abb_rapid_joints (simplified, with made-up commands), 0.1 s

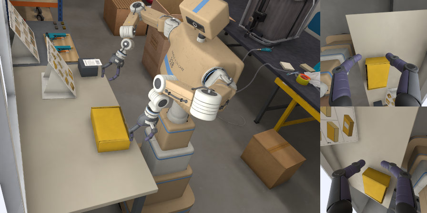R joints 81 72 -105 133 -46 -36 -43, 359 -319 947, 48 15 -87, -88 6 -48, 37, tips 0 -29 145, 0 25 145. L joints 115 42 -113 127 -73 1 -8, 360 270 1036, 18 -1 -98, 98 0 18, 59, tips 0 38 146, 0 -38 147. Torso joints 584. Base. Camera 772 1043 1942, -41 -67 -62, -91 36 21
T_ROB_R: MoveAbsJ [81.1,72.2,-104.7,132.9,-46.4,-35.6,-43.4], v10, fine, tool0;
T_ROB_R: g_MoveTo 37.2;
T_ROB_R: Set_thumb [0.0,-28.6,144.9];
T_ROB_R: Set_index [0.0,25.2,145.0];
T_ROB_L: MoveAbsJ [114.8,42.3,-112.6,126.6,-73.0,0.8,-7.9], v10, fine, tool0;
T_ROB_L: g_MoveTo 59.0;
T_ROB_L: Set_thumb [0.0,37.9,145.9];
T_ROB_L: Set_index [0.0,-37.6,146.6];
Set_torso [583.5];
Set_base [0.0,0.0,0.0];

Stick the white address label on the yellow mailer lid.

T_ROB_R: MoveAbsJ [74.9,85.2,-105.5,132.3,-31.5,-33.9,-63.9], v600, fine, tool0;
T_ROB_R: g_MoveTo 43.8;
T_ROB_R: Set_thumb [0.0,-30.1,146.1];
T_ROB_R: Set_index [0.0,30.1,146.8];
T_ROB_L: MoveAbsJ [114.8,42.2,-112.6,126.5,-73.1,0.7,-7.8], v10, fine, tool0;
T_ROB_L: g_MoveTo 59.2;
T_ROB_L: Set_thumb [0.0,38.2,146.0];
T_ROB_L: Set_index [0.0,-38.2,146.7];
